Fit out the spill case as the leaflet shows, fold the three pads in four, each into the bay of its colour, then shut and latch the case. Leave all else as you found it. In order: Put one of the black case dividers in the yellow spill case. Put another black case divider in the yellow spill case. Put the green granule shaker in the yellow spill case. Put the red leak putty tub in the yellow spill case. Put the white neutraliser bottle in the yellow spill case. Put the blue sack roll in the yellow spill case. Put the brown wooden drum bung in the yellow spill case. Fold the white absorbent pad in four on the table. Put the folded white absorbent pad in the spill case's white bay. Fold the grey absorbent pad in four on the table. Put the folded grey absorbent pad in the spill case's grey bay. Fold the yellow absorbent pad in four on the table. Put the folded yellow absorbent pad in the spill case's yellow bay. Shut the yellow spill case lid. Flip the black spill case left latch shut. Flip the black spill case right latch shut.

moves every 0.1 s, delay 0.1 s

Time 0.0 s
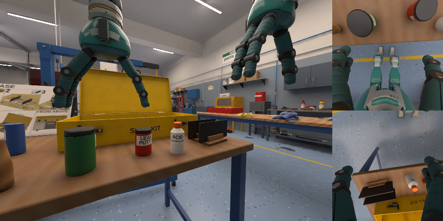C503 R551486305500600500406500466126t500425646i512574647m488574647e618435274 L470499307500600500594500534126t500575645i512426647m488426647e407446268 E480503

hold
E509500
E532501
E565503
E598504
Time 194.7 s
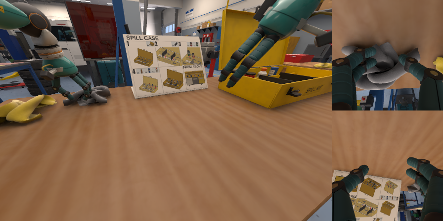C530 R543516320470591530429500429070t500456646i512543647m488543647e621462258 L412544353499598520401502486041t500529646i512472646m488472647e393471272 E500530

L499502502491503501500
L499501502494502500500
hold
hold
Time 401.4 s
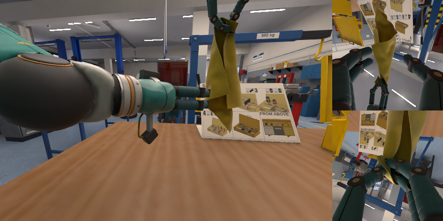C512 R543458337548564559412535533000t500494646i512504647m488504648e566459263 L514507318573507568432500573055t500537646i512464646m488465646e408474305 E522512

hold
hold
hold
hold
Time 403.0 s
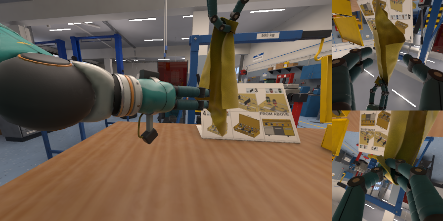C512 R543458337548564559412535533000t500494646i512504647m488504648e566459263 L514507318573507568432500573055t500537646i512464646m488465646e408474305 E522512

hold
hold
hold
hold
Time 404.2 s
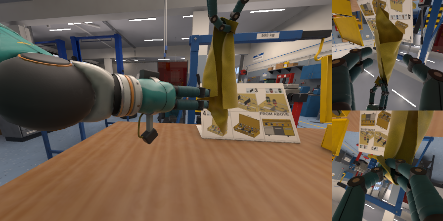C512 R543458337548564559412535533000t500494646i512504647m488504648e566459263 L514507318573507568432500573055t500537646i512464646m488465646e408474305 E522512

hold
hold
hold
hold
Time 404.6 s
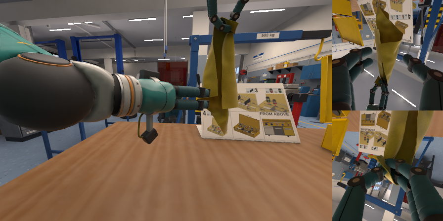C512 R543458337548564559412535533000t500494646i512504647m488504648e566459263 L514507318573507568432500573055t500537646i512464646m488465646e408474305 E522512

hold
hold
hold
hold
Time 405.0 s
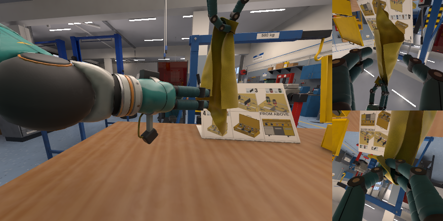C512 R543458337548564559412535533000t500494646i512504647m488504648e566459263 L514507318573507568432500573055t500537646i512464646m488465646e408474305 E522512

hold
hold
hold
hold
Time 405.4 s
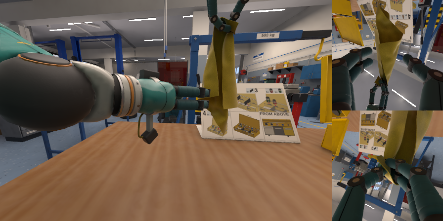C512 R543458337548564559412535533000t500494646i512504647m488504648e566459263 L514507318573507568432500573055t500537646i512464646m488465646e408474305 E522512

hold
hold
hold
hold
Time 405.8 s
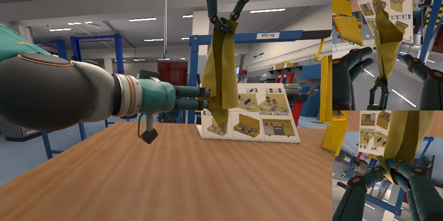C512 R543458337548564559412535533000t500494646i512504647m488504648e566459263 L514507318573507568432500573055t500537646i512464646m488465646e408474305 E522512

hold
hold
hold
hold
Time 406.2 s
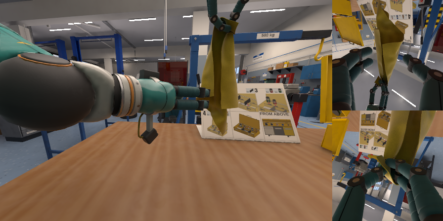C512 R543458337548564559412535533000t500494646i512504647m488504648e566459263 L514507318573507568432500573055t500537646i512464646m488465646e408474305 E522512

hold
hold
hold
hold
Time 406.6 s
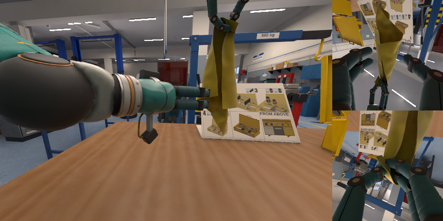C512 R543458337548564559412535533000t500494646i512504647m488504648e566459263 L514507318573507568432500573055t500537646i512464646m488465646e408474305 E522512

hold
hold
hold
hold
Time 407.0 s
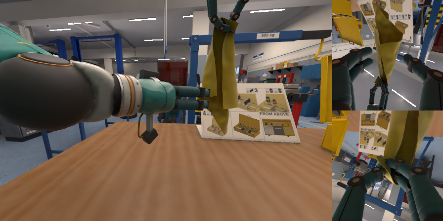C512 R543458337548564559412535533000t500494646i512504647m488504648e566459263 L514507318573507568432500573055t500537646i512464646m488465646e408474305 E522512

hold
hold
hold
hold
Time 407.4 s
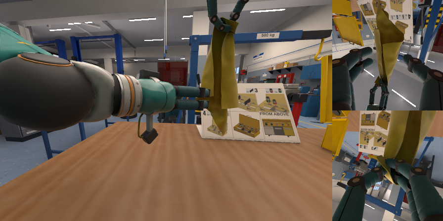C512 R543458337548564559412535533000t500494646i512504647m488504648e566459263 L514507318573507568432500573055t500537646i512464646m488465646e408474305 E522512

hold
hold
hold
hold
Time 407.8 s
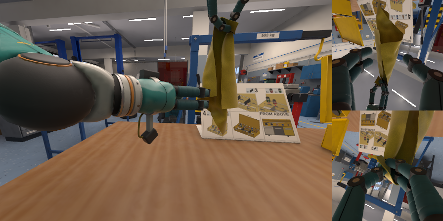C512 R543458337548564559412535533000t500494646i512504647m488504648e566459263 L514507318573507568432500573055t500537646i512464646m488465646e408474305 E522512

hold
hold
hold
hold
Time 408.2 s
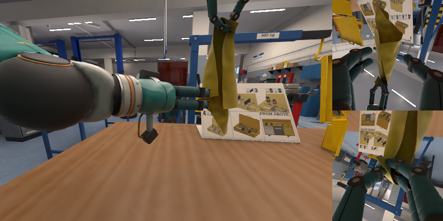C512 R543458337548564559412535533000t500494646i512504647m488504648e566459263 L514507318573507568432500573055t500537646i512464646m488465646e408474305 E522512

hold
hold
hold
hold
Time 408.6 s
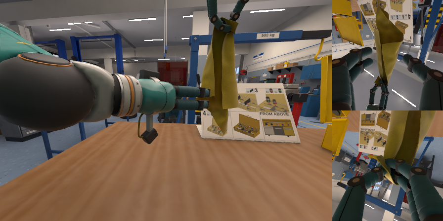C512 R543458337548564559412535533000t500494646i512504647m488504648e566459263 L514507318573507568432500573055t500537646i512464646m488465646e408474305 E522512

hold
hold
hold
hold
hold
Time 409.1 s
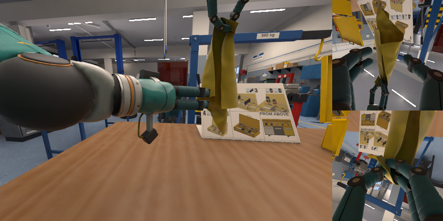C512 R543458337548564559412535533000t500494646i512504647m488504648e566459263 L514507318573507568432500573055t500537646i512464646m488465646e408474305 E522512

hold
hold
hold
hold
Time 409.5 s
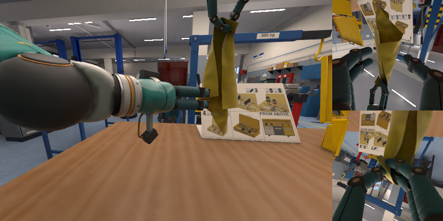C512 R543458337548564559412535533000t500494646i512504647m488504648e566459263 L514507318573507568432500573055t500537646i512464646m488465646e408474305 E522512

hold
hold
hold
hold
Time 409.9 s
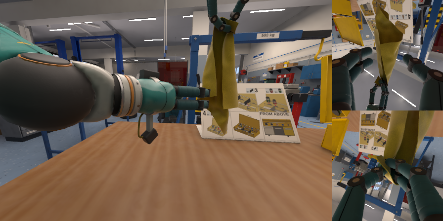C512 R543458337548564559412535533000t500494646i512504647m488504648e566459263 L514507318573507568432500573055t500537646i512464646m488465646e408474305 E522512

hold
hold
hold
hold
hold
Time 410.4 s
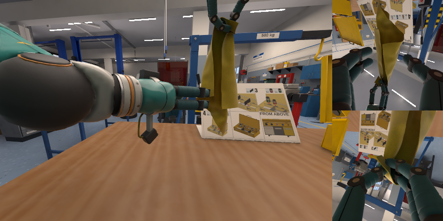C512 R543458337548564559412535533000t500494646i512504647m488504648e566459263 L514507318573507568432500573055t500537646i512464646m488465646e408474305 E522512

hold
hold
hold
hold
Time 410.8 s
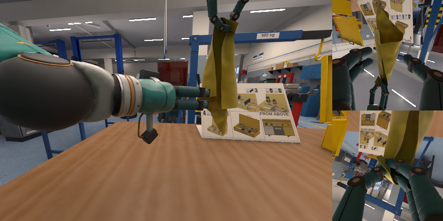C512 R543458337548564559412535533000t500494646i512504647m488504648e566459263 L514507318573507568432500573055t500537646i512464646m488465646e408474305 E522512

hold
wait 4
R501501500501502500500
R503502500502505501500
R504502500503507501500e501496499
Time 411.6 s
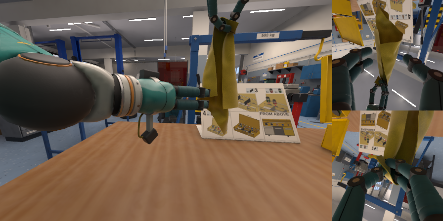C512 R543458337548564559412535533000t500494646i512504647m488504648e565459263 L514507318573507568432500573055t500537646i512464646m488465646e408474305 E522512

R506502500504508501500e503493498
R507502500504509501500e502493498
R507502500504509501500e501494498
R507502500504509501500e501495498
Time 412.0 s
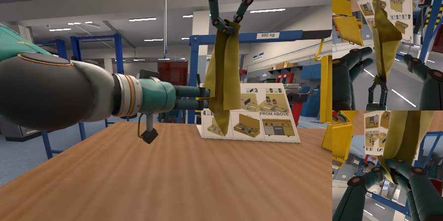C512 R546459337555562556417532546000t500494646i512504647m488504648e566457262 L514507318573507568432500573055t500537646i512464646m488465646e408474305 E522512

R507503500504509501500e500494498
R507503500504509501500e500494498
R507502499504508501500e500494498
R507503500503508501500e499495499
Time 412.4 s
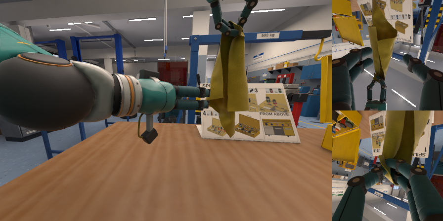C512 R549460337562559552424527559000t500494646i512504647m488504648e566454261 L514507318573507568432500573055t500537646i512464646m488465646e408474305 E522512

R507503500504509501500e498495500
R507504501504509501500t500516492e497496500
R506502500504509501500e496495499
R506502500504509501500e495495499
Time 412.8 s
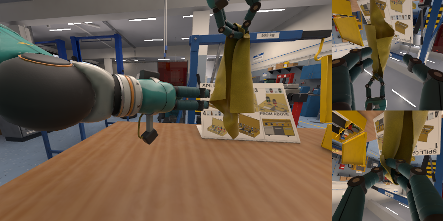C512 R552462337567557547432522570000t500494646i512504647m488504648e565452261 L514507318573507568432500573055t500537646i512464646m488465646e408474305 E522512

R507504500504509501500e496497500
R507503501504509501500e496497500
R507502501504508501500e495496501
R507502501504508501500e495497500
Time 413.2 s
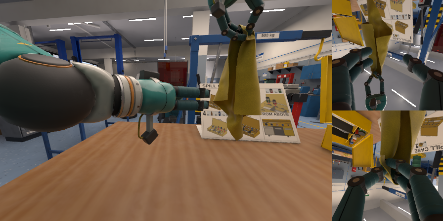C512 R555463337573555541443517580000t500495646i512505647m488504648e563451261 L514507318573507568432500573055t500537646i512464646m488465646e408474305 E522512

R507502500504509501500e494498500
R505502500503508501500e494498501
R505502500503507501500e495498501
R504501500503506501500
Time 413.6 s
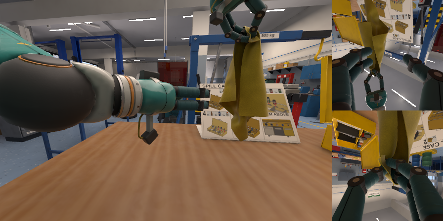C512 R558464337577554534453511588000t500495646i512505647m488504648e561450261 L514507318573507568432500573055t500537646i512464646m488465646e408474305 E522512

R503500500502504500500
R502502501
hold
hold
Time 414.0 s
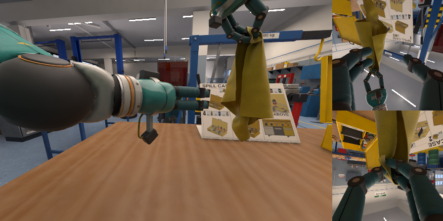C512 R560465337578554531459508591000t500495645i512505647m488504648e559450261 L514507318573507568432500573055t500537646i512464646m488465646e408474305 E522512

hold
hold
hold
hold
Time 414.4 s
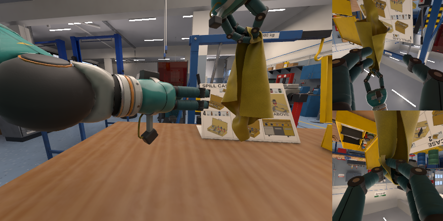C512 R560465337578554531459509591000t500495645i512505647m488504648e559450261 L514507318573507568432500573055t500537646i512464646m488465646e408474305 E522512

hold
hold
hold
hold
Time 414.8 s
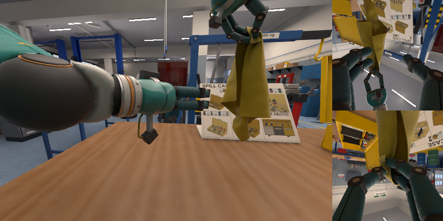C512 R560465337578554531459509591000t500495645i512505647m488504648e559450261 L514507318573507568432500573055t500537646i512464646m488465646e408474305 E522512

hold
hold
hold
hold
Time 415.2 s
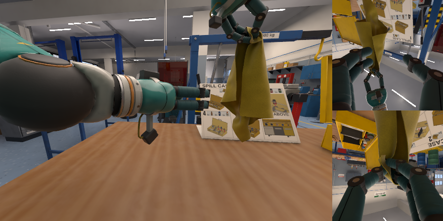C512 R560465337578554531459509591000t500495645i512505647m488504648e559450261 L514507318573507568432500573055t500537646i512464646m488465646e408474305 E522512

hold
hold
hold
hold
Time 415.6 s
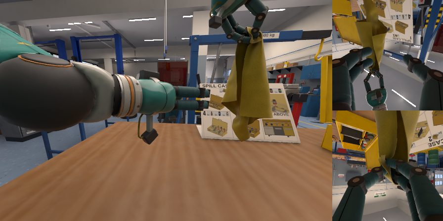C512 R560465337578554531459509591000t500495645i512505647m488504648e559450261 L514507318573507568432500573055t500537646i512464646m488465646e408474305 E522512

hold
hold
L508500501501497499500t500496500i500503500m500503500
L516500503501494499500t500497500i500502500m500502500
L524500505500491499500t500493498i500505499m500505499
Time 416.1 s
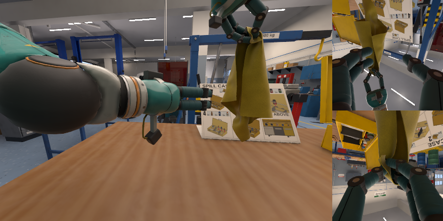C512 R560465337578554531459509591000t500495645i512505647m488504648e559450261 L517507318571506570430500571052t500535646i512466647m488466647e410476306 E522512

L529499507501489499500t500498500i500501500m500501500e551511511
L532499507501488500500t500493499i500505500m500505500
L534498507500487500500t500500501i500501501m500501501
L534498508500487499500
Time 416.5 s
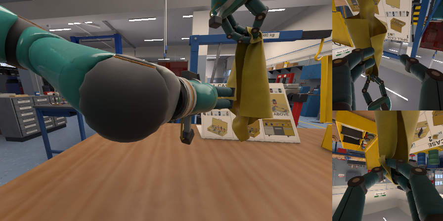C512 R560465337578554531459509591000t500495645i512505647m488504648e559450261 L527507321560505580420500560045t500531645i512468646m488469646e430480310 E522512

L533498508501488499500m500499500
L529498507501489500500
L525498506500490500500t500501500e538503492
L519498504500492499500
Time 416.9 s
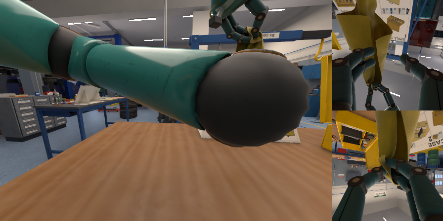C512 R560465337578554531459509591000t500495645i512505647m488504648e559449261 L542506326542504591409500542045t500531646i512469647m488469647e452486308 E522512

L513498502501495499500
L506500501500498500500
hold
hold
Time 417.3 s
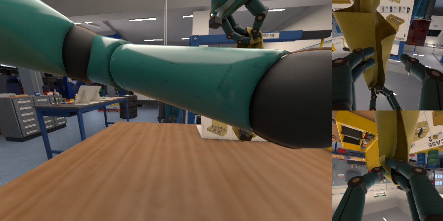C512 R560465337578554531459509591000t500495645i512505647m488504648e559450261 L547505327536503593407501536046t500532646i512469647m488469647e461487306 E522512

hold
hold
hold
hold
L501501503
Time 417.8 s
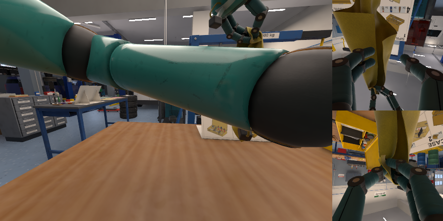C512 R560465337578554531459509591000t500495645i512505647m488504648e559450261 L547505327536503593407501536046t500532646i512469647m488469647e461487306 E522512

L503502507
L504502510
L505502512
L505502513500500501500
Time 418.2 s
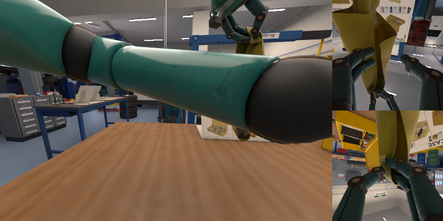C512 R560465337578554531459509591000t500495645i512505647m488504648e559450261 L548506329536503593407501536046t500532646i512469647m488469647e461487306 E522512

L505502513
L504501512
L503501512
L501500511
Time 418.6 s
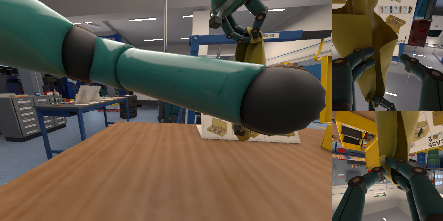C512 R560465337578554531459509591000t500495645i512505647m488504648e559450261 L550507335536504593407500536046t500532646i512469647m488469647e461487306 E522512

L501500510
L501500507
L501500504e501497501
L500500502e501497501
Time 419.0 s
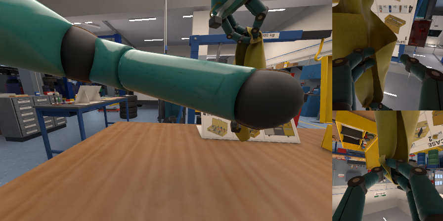C512 R560465337578554531459509591000t500495645i512505647m488504648e559450261 L551507339536504593407500536046t500532646i512469647m488469647e460487306 E522512

Le501499500
hold
hold
hold
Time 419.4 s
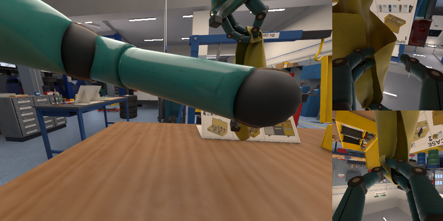C512 R560464337578554531459508591000t500495645i512505647m488504648e559449261 L551506340536504593407500536046t500532646i512469647m488469647e460486306 E522512

Lt500495500i500506500m500505500
hold
Lt500494500i500506500m500505500
Lt500494500i500506500m500505500
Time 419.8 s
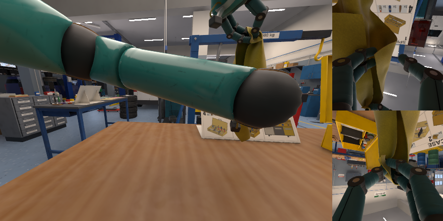C512 R560465337578554531459509591000t500495645i512505647m488504648e559450261 L551507340536504593407500536037t500528646i512474647m488473646e460486306 E522512

Lt500494500i500506500m500505500
Lt500494500i500506500m500505500
Lt500494500i500506500m500505500
Lt500494500i500506500m500505500
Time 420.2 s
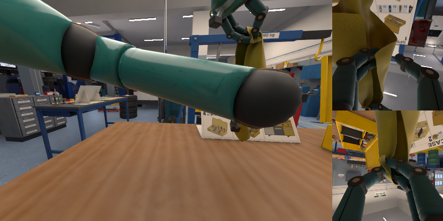C512 R560465337578554531459509591000t500495645i512505647m488504648e559450261 L551507340536504593407500536026t500522646i512480647m488478646e460486306 E522512

Lt500495500i500506500m500505500
Lt500495500i500506500m500505500
Lt500495500i500506500m500505500
Lt500495500i500506500m500505500
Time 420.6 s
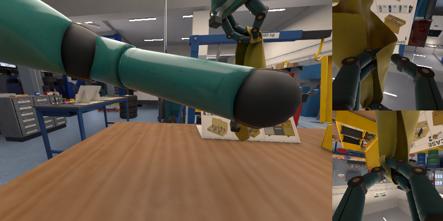C512 R560465337578554531459509591000t500495645i512505647m488504648e559449261 L551507340536504593407500536011t500514646i512487647m488484647e460486306 E522512

Lt500495500i500506500m500505500
Lt500495500i500506500m500505500
Lt500495500i500506499m500505500
Lt500495500i500507499m500505500
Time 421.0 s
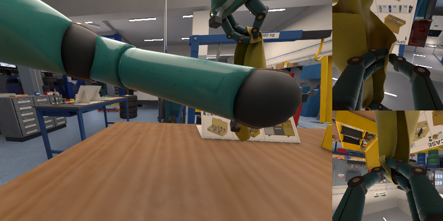C512 R560465337578554531459509591000t500495645i512505647m488504648e559449261 L551507340536504593407500536000t500509646i512494647m488490647e460486306 E522512

Lt500493499m500506500
Lt500498499m500507500
Li500504498m500508499
Lt500494498i500506498m500504498
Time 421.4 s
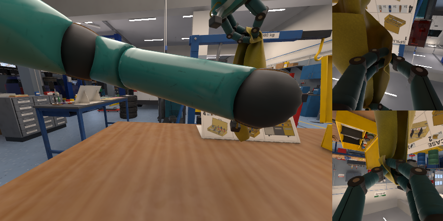C512 R560465337578554531459509591000t500495645i512505647m488504648e559450261 L551507340536504593407500536000t500509647i512495648m488493648e460486306 E522512

Lt500487495i500510496m500507496
Lt500482492i500514494m500511494
Lt500481490i500516492m500513493
hold
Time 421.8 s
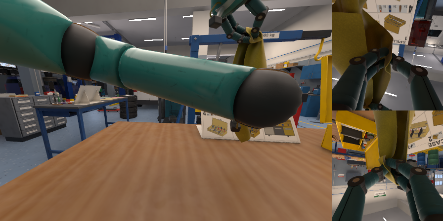C512 R560465337578554531459509591000t500495645i512505647m488504648e559450261 L551507340536504593407500536000t500507647i512494649m488495647e460486306 E522512

hold
Li500516492m500512494
hold
hold
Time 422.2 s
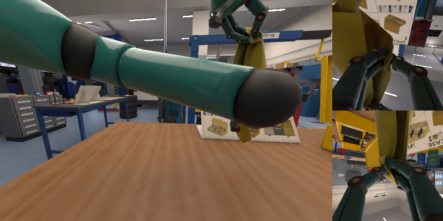C512 R560465337578554531459509591000t500495645i512505647m488504648e559450261 L551507340536504593407500536000t500506646i512495648m488495647e460486306 E522512

hold
hold
R501500497499497501500 L498499499498501502500
R503502494497493501500e519496495 L496498499497503504500
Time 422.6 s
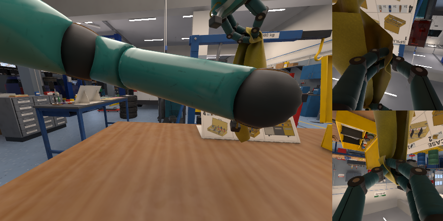C512 R560465337578554531458509590000t500495645i512505647m488504648e559450261 L551507340536504593407500537000t500506646i512495648m488495647e460486306 E522512

R506503492496489500500e528493491 L494495499495506507500
R507505491495486500500e532491488 L493494498493507508500
R508505490494485501500e532489485 L493493498493507508500
R507504490493485501500e529488484 L493494497492508509500
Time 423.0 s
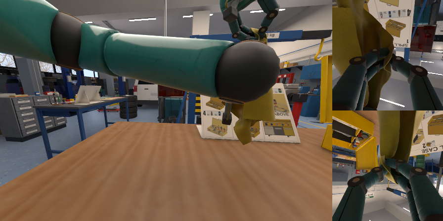C512 R562466333571557541442514580000t500495646i512505647m488504648e571447258 L548505339543516589411494545000t500506646i512495648m488495647e454481308 E522512

R507503489493485501500e527487482 L492493497492508509500
R508504489494486501500e527489481 L492493497493508509500
R508502489494486501500e526493482 L493493498493508509500
R507504490493485501500e525499484 L493495498492507509500
